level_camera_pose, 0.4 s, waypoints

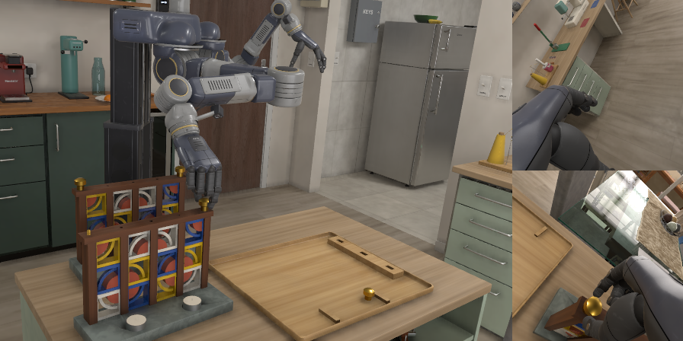R -83 375 1024, 1 100 0, 64 0 -77, 16, tips 15 26 124, 16 69 126, 7 44 77, -10 40 68, -21 39 61. L 200 160 1934, 0 100 0, -100 0 9, 96, tips 15 12 123, 21 -106 124, 4 -106 125, -13 -107 122, -28 -104 102. Base. Camera 604, 2 28 96, 100 -7 0
R479594506501600500564500423016t500500500i500500500m500500500r500500500l500500500 L550540734500600500400500509096t500500500i500500500m500500500r500500500l500500500 B500500500

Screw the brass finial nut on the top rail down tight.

R479594506500600500563500422002t486511500i513490499l500500499 L550540733500600500400500509096
